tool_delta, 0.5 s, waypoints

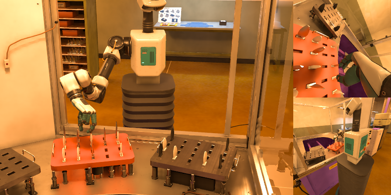R -270 673 1409, -12 95 -29, 90 -2 -44, 26, tips 15 26 125, 24 68 126, 6 67 125, -10 40 66, -22 39 60. Base. Camera 879, 0 35 94, 100 0 0

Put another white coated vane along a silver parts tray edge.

R482389504490502462501t500500500i500500500m500500500r500500499l500500500 B500500500
